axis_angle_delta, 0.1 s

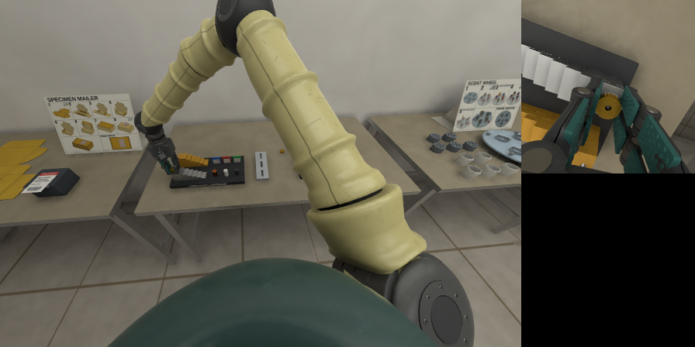R 799 55 89, 0 0 -100, 33 94 0, 24. Base. Head -28 47. Camera 121 -38 653, 60 -32 -73, -47 -88 0

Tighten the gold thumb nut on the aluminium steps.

position: 0.0 -0.1 1.6; rotation: -0.16 -0.33 0.93 0.8; gripper: 4.8
base: 0.0 0.0 0.0
head: 0.1 0.0
